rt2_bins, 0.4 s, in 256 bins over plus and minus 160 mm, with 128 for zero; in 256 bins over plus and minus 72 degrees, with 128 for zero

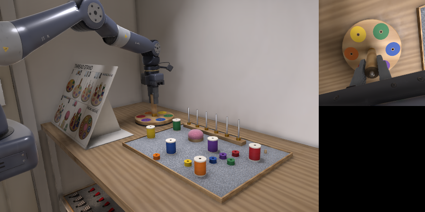R 723 86 92, 0 0 -100, -20 -98 0, 24. Base. Camera -20 -650 333, 70 67 -25, 68 -73 -5

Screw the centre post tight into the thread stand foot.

0 128 128 125 128 128 116 209 128 128 128
